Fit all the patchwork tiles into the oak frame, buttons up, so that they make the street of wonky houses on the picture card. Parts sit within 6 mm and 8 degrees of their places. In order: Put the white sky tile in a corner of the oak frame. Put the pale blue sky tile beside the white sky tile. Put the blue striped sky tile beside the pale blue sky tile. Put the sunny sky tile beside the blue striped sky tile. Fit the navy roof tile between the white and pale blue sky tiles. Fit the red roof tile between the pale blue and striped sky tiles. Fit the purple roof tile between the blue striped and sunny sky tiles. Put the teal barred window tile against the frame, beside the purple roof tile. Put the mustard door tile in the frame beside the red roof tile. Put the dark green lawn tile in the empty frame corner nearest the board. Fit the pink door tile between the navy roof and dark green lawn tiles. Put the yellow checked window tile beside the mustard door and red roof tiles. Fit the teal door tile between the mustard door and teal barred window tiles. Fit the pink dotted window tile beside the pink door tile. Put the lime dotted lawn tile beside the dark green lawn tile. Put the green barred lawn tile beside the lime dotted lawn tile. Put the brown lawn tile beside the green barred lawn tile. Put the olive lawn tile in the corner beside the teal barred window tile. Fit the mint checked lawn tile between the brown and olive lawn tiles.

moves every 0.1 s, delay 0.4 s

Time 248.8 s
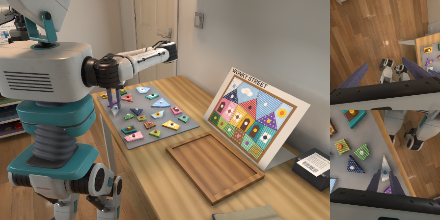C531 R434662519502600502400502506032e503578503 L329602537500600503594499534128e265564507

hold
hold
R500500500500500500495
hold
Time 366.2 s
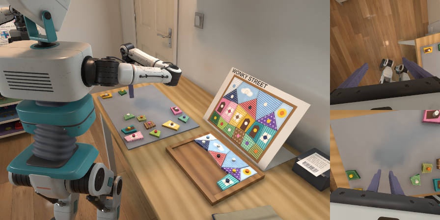C531 R450654545498600500529501404030e507602494 L329602537500600503594499534128e265564507

R454499520501490501500
R460501516501490501500
R470503512501492501500
R479504508500493500500
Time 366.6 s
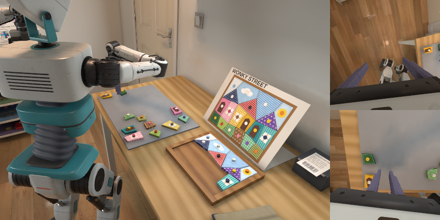C531 R428654556497600500543501410030e491599510 L329602537500600503594499534128e265564507

R487507504500494500500
R493511501501496501500
R497510500501498501500
hold
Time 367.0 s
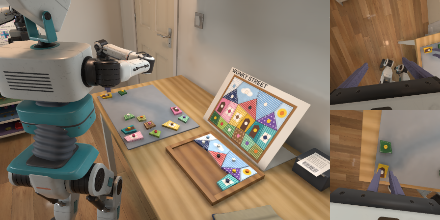C531 R412655562497600500555501416030e475598519 L329602537500600503594499534128e265564507

hold
R500507500
R500513501
R500512501
